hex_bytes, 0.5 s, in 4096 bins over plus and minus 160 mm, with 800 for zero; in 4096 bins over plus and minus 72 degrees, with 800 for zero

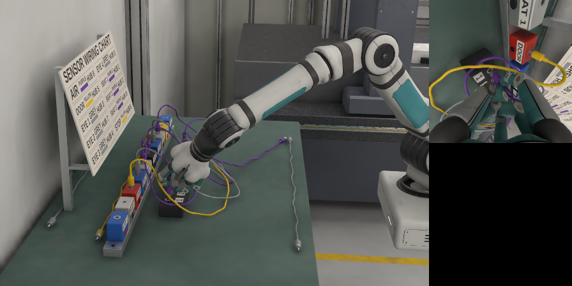R -99 661 1490, -50 74 46, -11 -58 81, 22, tips 0 23 109, 10 -1 144, -16 -18 82, -5 9 144, -23 -7 146. Base. Camera 738, 1 35 94, 100 -2 0

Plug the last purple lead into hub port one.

7B679C855800800800E04800800800800800800800800800800800800800800800800800800
